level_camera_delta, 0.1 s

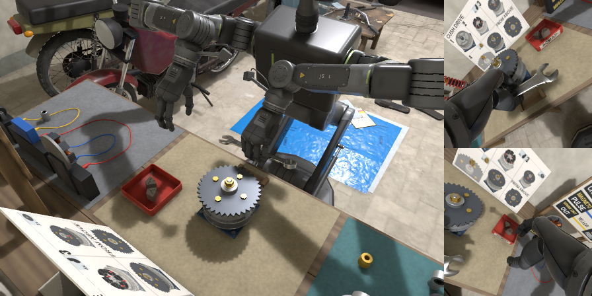R -112 531 645, 0 100 0, -59 0 -80, 59, tips 15 10 124, 24 83 125, 6 84 125, -10 40 66, -21 39 59. L 84 626 608, 2 100 0, 64 -1 77, 0, tips 16 -43 123, 19 -52 124, 5 -48 123, -12 -50 120, -27 -56 109. Base. Camera 713, 0 70 71, 100 0 0

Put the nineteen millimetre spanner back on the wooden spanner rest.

R500499500500500500500t500499500i500500500r500500500l500500500 L492524506495500494500t505481492i500518491m499501500l500500500 B500500500
